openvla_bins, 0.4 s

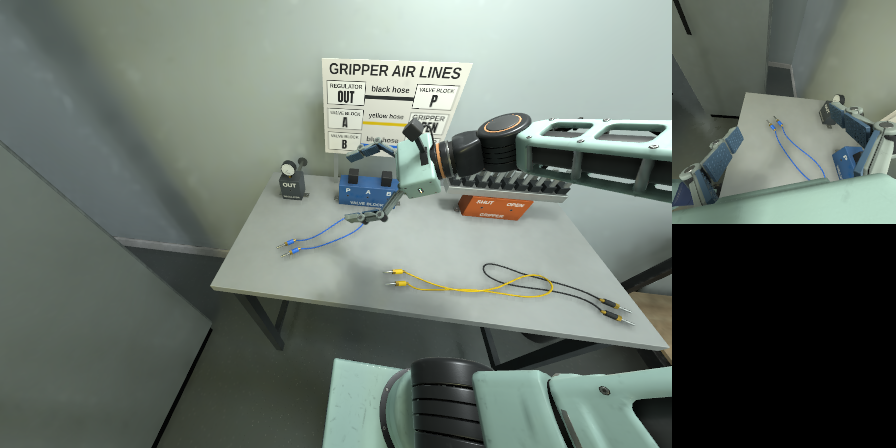R 27 -82 496, -83 15 53, 3 -95 32, 138. Base. Camera 608, 0 -67 -74

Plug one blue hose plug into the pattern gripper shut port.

116 128 149 176 105 81 255 128 128 128
